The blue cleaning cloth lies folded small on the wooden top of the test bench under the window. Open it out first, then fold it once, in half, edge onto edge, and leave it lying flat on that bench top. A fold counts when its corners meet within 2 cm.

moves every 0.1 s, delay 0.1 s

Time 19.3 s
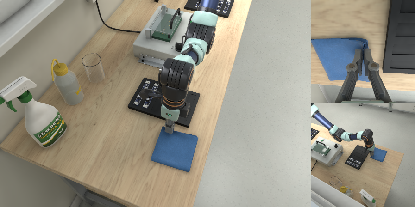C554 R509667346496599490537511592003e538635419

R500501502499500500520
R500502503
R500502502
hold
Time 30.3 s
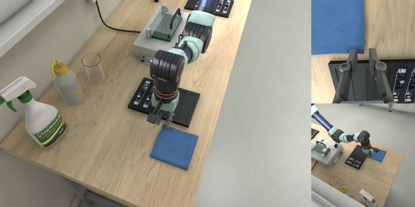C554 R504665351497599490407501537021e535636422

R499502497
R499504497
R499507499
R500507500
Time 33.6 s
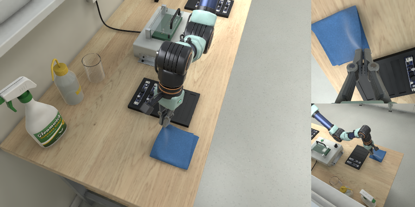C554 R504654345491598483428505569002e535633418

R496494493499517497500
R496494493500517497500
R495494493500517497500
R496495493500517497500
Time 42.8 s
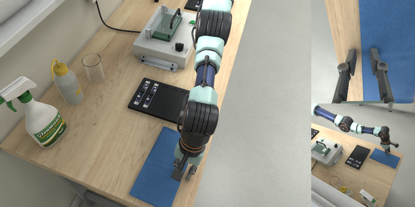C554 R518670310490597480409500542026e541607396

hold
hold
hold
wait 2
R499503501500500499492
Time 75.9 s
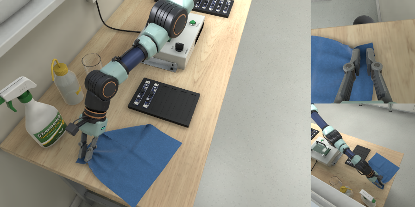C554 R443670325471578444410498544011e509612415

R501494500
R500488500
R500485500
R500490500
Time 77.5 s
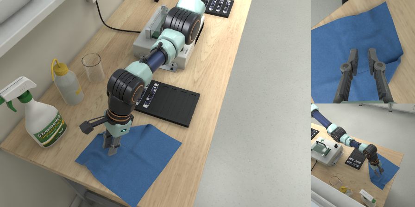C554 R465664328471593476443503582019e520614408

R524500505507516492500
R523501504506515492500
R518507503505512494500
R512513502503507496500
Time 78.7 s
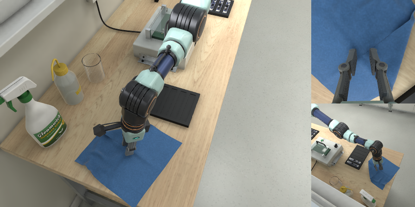C554 R476668330479597492466500594024e522607403

R500501501
R500501502499500500500
R500503502
R500504501
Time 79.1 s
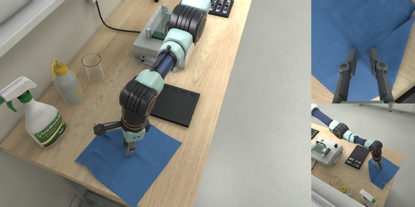C554 R476669331479597492466501594024e523609404

R499503499
R499503500500500501493
R499502502
R500501503500500500488
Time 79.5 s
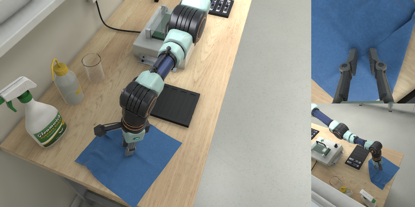C554 R476670331478597492466500594018e523609404

R499500503
R498500504500500500494
R498501504
R499500504
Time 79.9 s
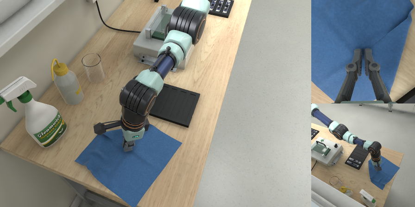C554 R475670332478597492466500594001e523611405

hold
R500500502
R499501501500500500495
R500500501
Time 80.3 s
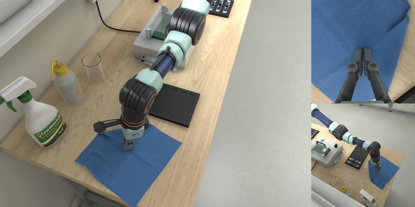C554 R475670333478597491466501594000e523613406

R500498500
R500495501
R499491501
R499490502
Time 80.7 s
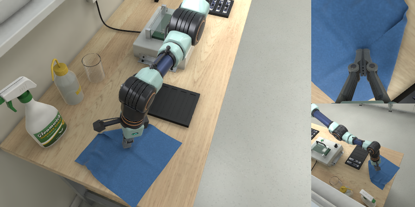C554 R475668334478597491466501594000e523614407

R500493501
R500498501
hold
hold
R501500496501500500524
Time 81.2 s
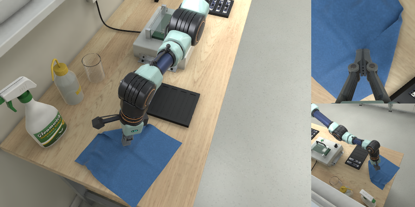C554 R474666334478597492466501594000e523614407

R503502493
R504504492
R503507493500500499500
hold
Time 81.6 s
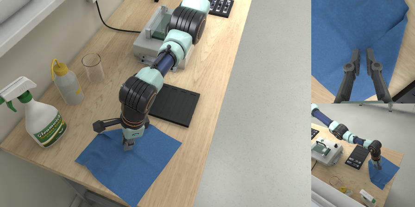C554 R476667332478597493465500594017e523610405

hold
R501501501
hold
hold
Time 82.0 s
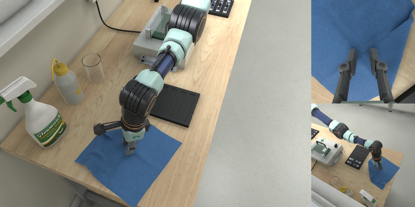C554 R476669331479598493466500594024e523609404

R499502499
R500504500
R500504500
R500505501500499501493
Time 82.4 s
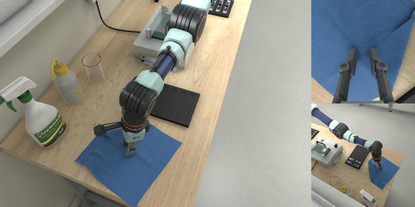C554 R476670331479598492466500594024e523608403

R499502501
R499502503500500500490
R499502504500500499493
R499501505500500500494
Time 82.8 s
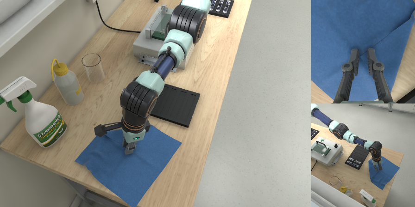C554 R475670332479597492465500594010e523610404

R499501505
R499501504
R499501502500500499495
R500501502
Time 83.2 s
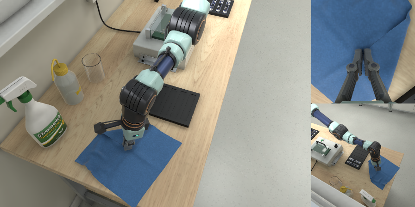C554 R475670333479597492465500594002e523612406

R500501501500500500500
R500500501
R500498501
R500496501
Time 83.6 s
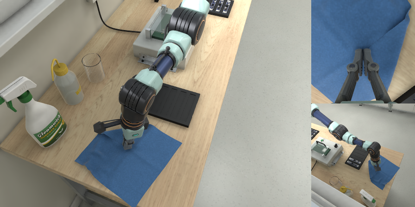C554 R475670334479597492465500594001e523613406

R499492501
R499490502
R500493502
hold
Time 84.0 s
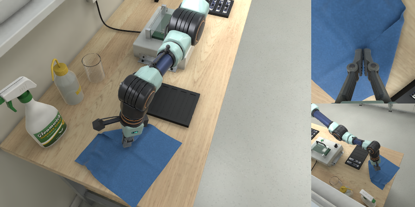C554 R475667334479597492465500594001e523614407

hold
hold
R497487508500500497500
R494476517499500493500
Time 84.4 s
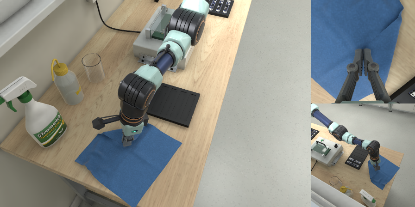C554 R475666335480598492465500594001e523614407

R492477526499500492500
R493484530500500491500
R494492534501500491500
R494499535501500492500
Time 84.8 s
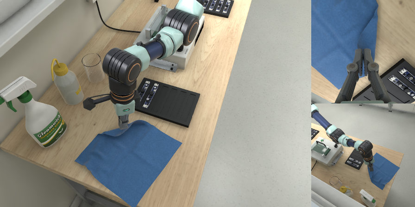C554 R471657348493599490465506594001e518620415

R496506535500500492500
R495511535500499491500
R493516532500499491500
R490518529500500492500
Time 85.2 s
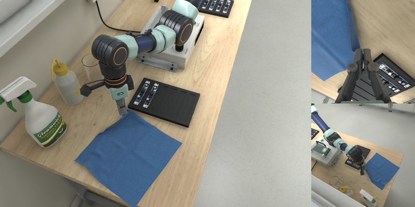C554 R469661363505599490465511593001e514626424

R487518524500500495500
R484516519
R484512513
R487509509
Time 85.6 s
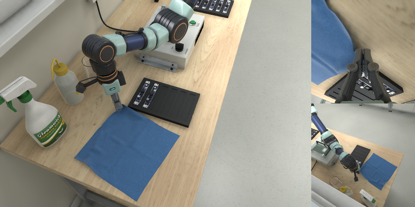C554 R463667371510599490466513593001e512628428

R492505504
hold
hold
hold
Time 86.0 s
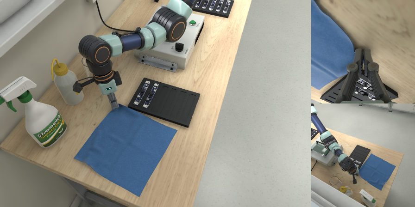C554 R461669373509599490466513593001e510628429

hold
R500499500500500500515
R500498500500500500522
R499498501
R499497503
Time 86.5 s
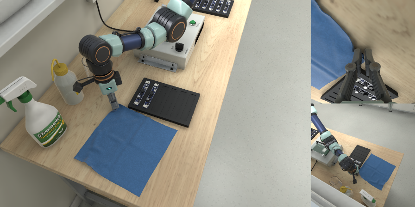C554 R461669373509599490466513593016e510628429

R501495504502498502500
R503494504504496504500
R504494503504496505500
R504494504504496505500
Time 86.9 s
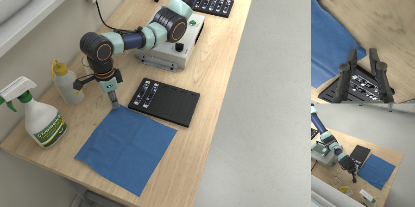C554 R461666374505600494462508592024e512629429

R503496503
R501498501501499501500
hold
hold
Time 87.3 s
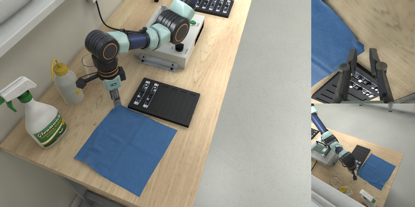C554 R462665375502600497459504591024e513630429

R500501500
R501503501
R501507501
R500512501
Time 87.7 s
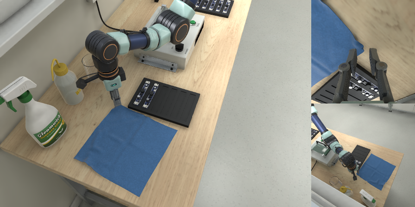C554 R462667376502600497459504591024e513630429

R500514501
R500513500500500501493
R501507498
R502502496500500500489
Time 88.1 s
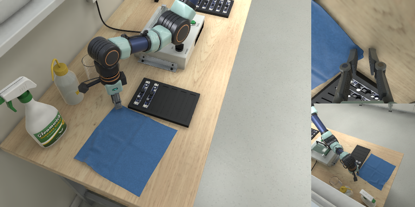C554 R462671375501600497459504591016e514631430

R502502497
R502502497501500500495
R502502497
R502502497500500500500
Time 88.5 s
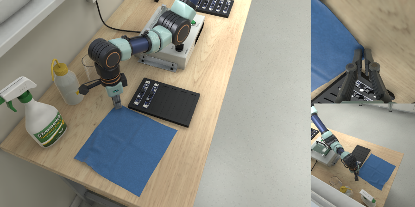C554 R463671374501600497459503591003e514631429

R502501498500500500495
R502501498
hold
hold
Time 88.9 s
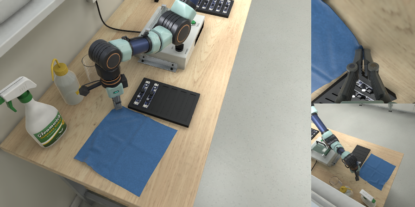C554 R463671373501600497459503591002e514630428

R501499499
R501496499
R501492498
R501489498
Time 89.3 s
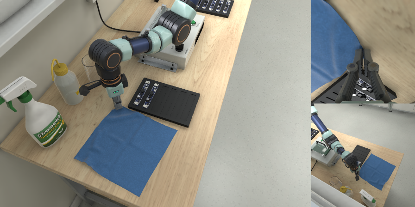C554 R464670373501600497459503591001e514630428

hold
R500498500
hold
hold
R503487492499494502500
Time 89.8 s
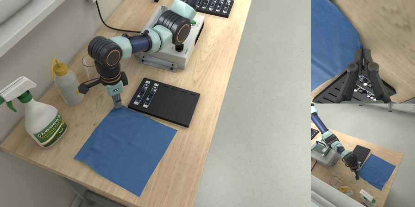C554 R464668372501600497459503591001e514629427

R507476484498489505500
R511477482498486507500
R514485486498485507500
R515489488498484507500
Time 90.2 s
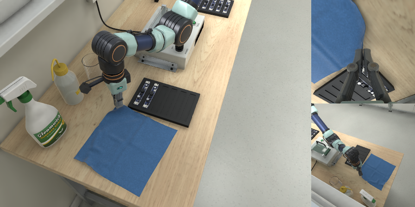C554 R467659366494600494444502583001e518629424

R515490488499484507500
R516492488500484507500
R516494489501483507500
R517495490502483506500
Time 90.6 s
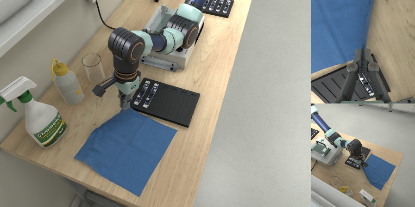C554 R474655361485598490426495567001e523632423

R517495490503484506500
R517496490503484505500
R517497490503484505500
R517498490504483505500
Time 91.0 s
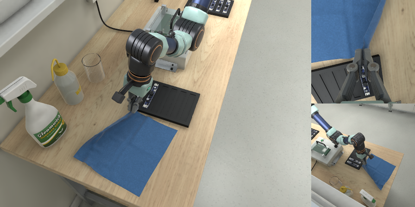C554 R482653357479597490412486546001e529633421

R517499491505483505500
R518500491505483505500
R518501491505484504500
R517501492505484504500
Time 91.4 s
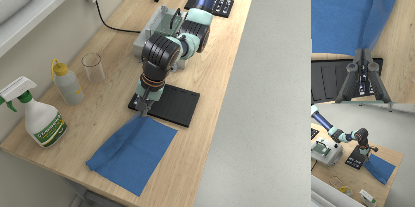C554 R490653353474596491405477520001e534633419

R517501492506484504500
R518502493507484504500
R519503492507484503500
R520506493506485502500
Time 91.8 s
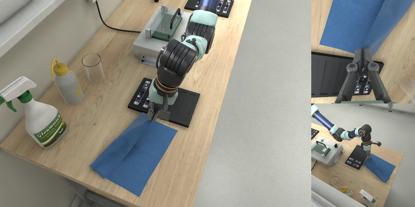C554 R498653349471595493405470494001e538633417

R523509493506487501500
R527515494506492499500
R530521495506497497500
R523522500506500497500
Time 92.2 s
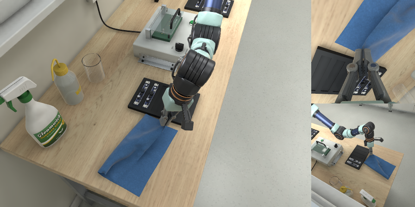C554 R508659346471596497407471476001e544633416

R513519503506500497500
R505511503504500498500
R501503501
hold
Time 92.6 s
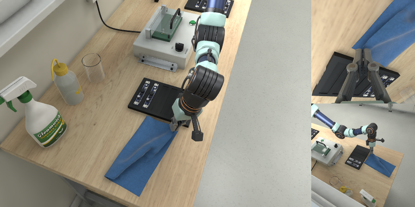C554 R514666347474596505406476475001e545633415

hold
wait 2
R503503499
R506507498
R506510499
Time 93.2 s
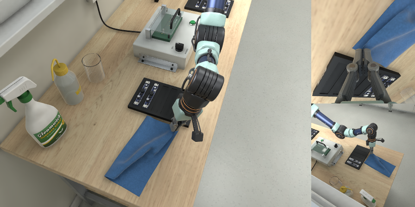C554 R514667347474596505406476475001e546634415

R503510500
R501506500
hold
hold
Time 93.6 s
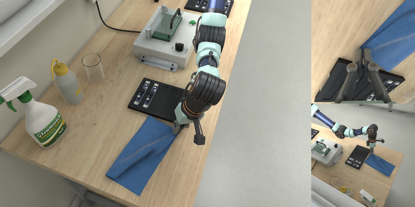C554 R516670347474596504406476475001e546634416

hold
R500500500500500500518
R500499500
hold
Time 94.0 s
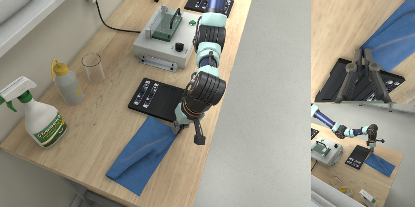C554 R516670347474596504406476475007e546634416

R500497499
R500488498500501500500
R499479495498503500500
R493481489494507500500
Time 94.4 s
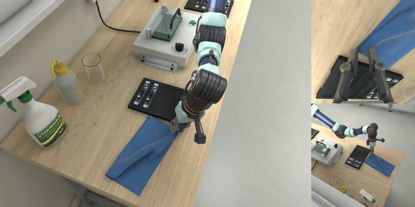C554 R516666346474597504406476476020e546633415

R486489484491511500500
R482495482489513500504
R482496481488514500500
R482496482488513500500
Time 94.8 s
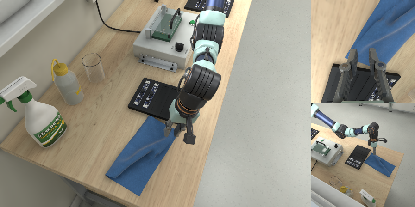C554 R509661338474596494403474499024e542629412

R482495482488513501500
R482495482488513501500
R482496481488514500500
R481497481488514500500
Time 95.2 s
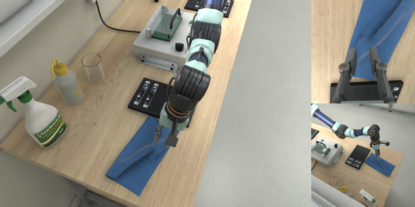C554 R502660331472595484405475520024e540627411

R482498481488513501503
R483501481488513501503
R483504480488513501503
R483506480488513501495
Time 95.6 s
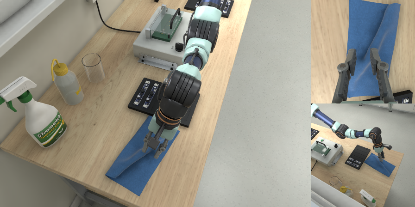C554 R494660322467591475412480543027e537624408

R484505481487513501500
R484505480487514501500
R484506481488513500500
R484506480488513500500
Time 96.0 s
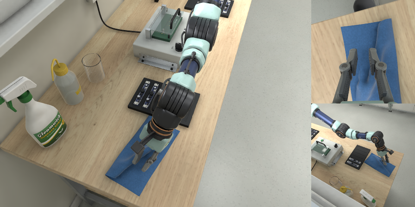C554 R487662314460585466423489563022e535620406

R485507482489513501500
R487512486492508501500
R490516492496503501500
R491513500
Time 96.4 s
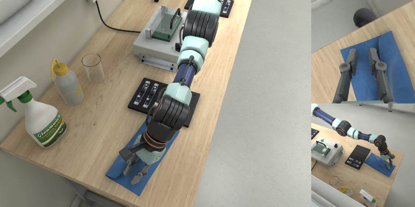C554 R480668307454580462434498575022e532609400

R491507505499500500500
R490504508
R491502509
hold
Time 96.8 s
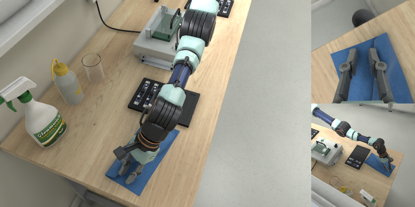C554 R476669309454580461434498575022e531611401

R499501502
R500500500
hold
hold
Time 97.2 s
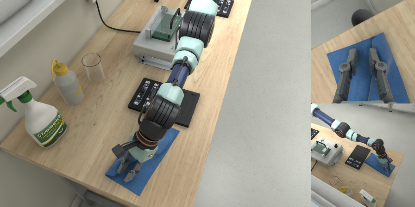C554 R476670310454580461434498575022e530613403

R500501500
R500503500
R500504500
R500500500
hold
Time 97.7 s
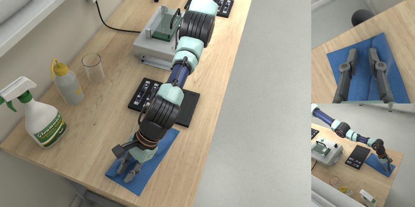C554 R475670310454580461434498575022e530613403

hold
hold
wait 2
R499500502500500500493
R498499503500500500490
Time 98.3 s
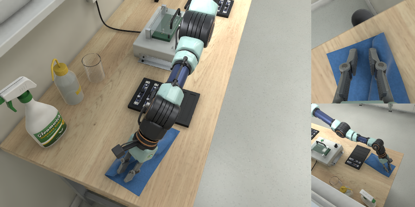C554 R475670310454580461434498575022e530614403

R498499503500500500490
R498500502500500500494
R497500503
R497500503
